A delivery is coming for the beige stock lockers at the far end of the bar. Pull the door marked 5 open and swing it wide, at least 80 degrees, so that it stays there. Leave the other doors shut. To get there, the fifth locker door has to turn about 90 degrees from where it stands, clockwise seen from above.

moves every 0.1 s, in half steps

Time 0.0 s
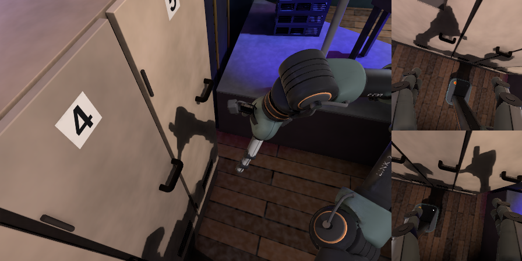C555 R511624325464591517513486598126t500425646i512574647m488574647e605601324 L453633159465592520514484598126t500575645i512426647m488426647e506614084

R502498499 L502498499
R502496499 L502496499e500496500
R502486499e498488501 L500486500e500488500
R501474502e500476503 L501474502e500474500
R501462502e498464501 L501462502e500462500
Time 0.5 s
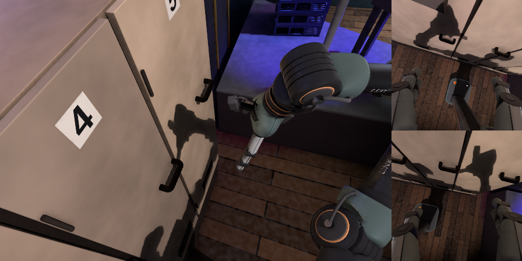C555 R511620325464591518513486598126t500425646i512574647m488574647e605599324 L453629159465592520514484598126t500575645i512426647m488426647e506611084

R500452500e502450493 L503452500e515444503
R502442499e504436480 L502442499e538420510
R502448499e504444486 L502446499e528432508
R503452497e502454496 L503452500e508450503
R502456499e500460503 L501456502e496460498
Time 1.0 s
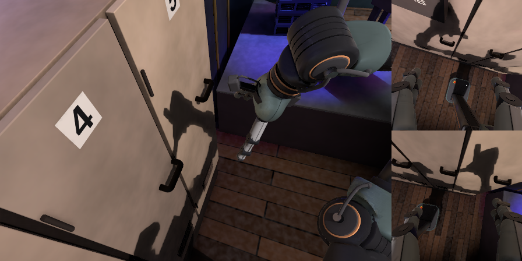C555 R512607325464591517513486598126t500425646i512574647m488574647e606585321 L454616159465592520514484598126t500575645i512426647m488426647e512595086

R500456500e500458503 L498456501e497458500
R498456501e500458503 L498456501e497458500
R500454500e498456501 L500454500e497458500
R502456499e500458503 L502456499e496460498
R502454499e500454497 L502454499e503454500
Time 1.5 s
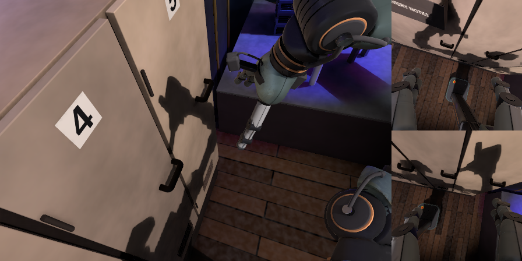C555 R511596325464591517513486598126t500425646i512574647m488574647e606573322 L453605159465592520514484598126t500575645i512426647m488426647e511584086

R502456499e500456500 L503456500e500456500
R502456499e500458503 L502456499e496458498
R500456500e498460504 L500456500e496462498
R500456500e500458500 L500456500e500456500
R500460500e500462506 L500460500e492466497
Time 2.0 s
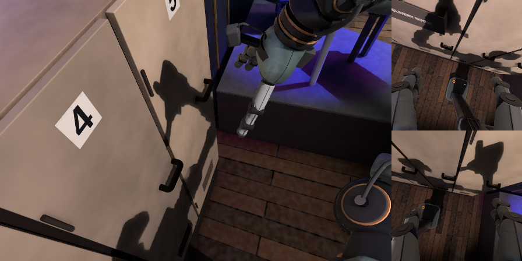C555 R511584325464591517513486598126t500425646i512574647m488574647e606562322 L453594159465592520514484598126t500575645i512426647m488426647e511573085

R503468500e494478521 L503468500e462492490
R502480499e494490518 L503482500e467502492
Re498496507 Le487500498
R500500500
hold
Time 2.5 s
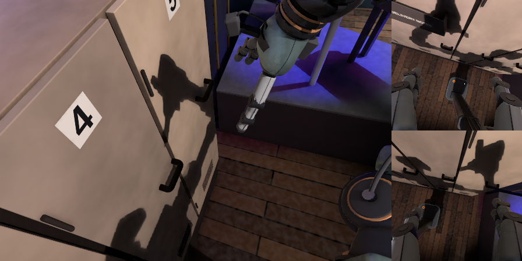C555 R511581325464591517513486598126t500425646i512574647m488574647e605559324 L453591160466592520514484598126t500575645i512426647m488426647e506572084

L503496497
hold
R500502500t500507500i500493500m500493500
R494510500499502498500t500512500i500488500m500488500
R486522496497504497500t500511500i500489500m500489500
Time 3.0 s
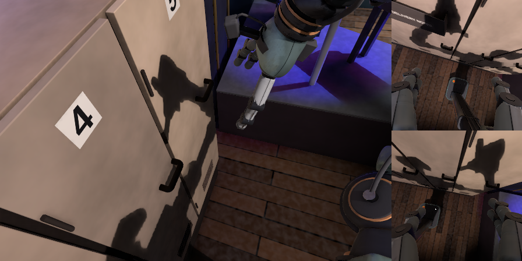C555 R511583325464592517514487598113t500434646i512564647m488564647e604559325 L453590159465592520514484598126t500575645i512426647m488426647e506572084

R478540493497506497500t500509499i500490499m500490499
R467560489496508495500t500507500i500489500m500489500
R458578488493512495500t500506500i500489500m500489500
R456588488490514495500t500506500i500488500m500488500
R457592487489514499500t500507500i500489500m500489500
